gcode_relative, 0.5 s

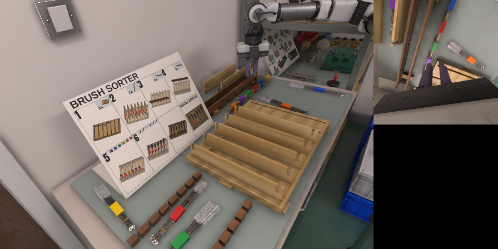R 693 -110 942, 0 0 -100, -81 -59 0, 17. Base. Camera 312 673 1308, 58 -57 -58, -75 -65 -10

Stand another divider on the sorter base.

G91 G1 X44.6 Y-49.9 Z0.2 A0.1 B0.5 C-19.4 S17.1
